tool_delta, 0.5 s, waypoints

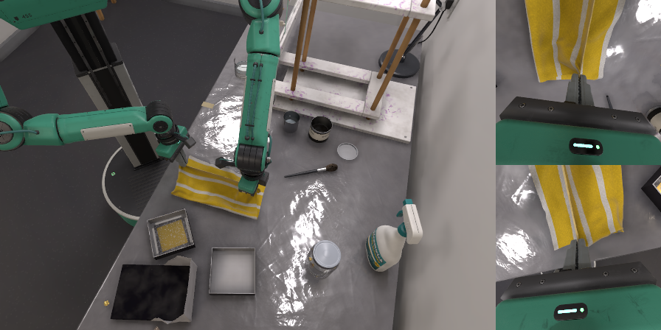R -225 886 546, 15 98 -11, -38 -4 -92, 2. L 9 885 451, 4 99 9, 37 -10 92, 2. Camera 948, -1 86 52, 100 1 0

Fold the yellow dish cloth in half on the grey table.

R499498503499500500501 L500502504501500500498
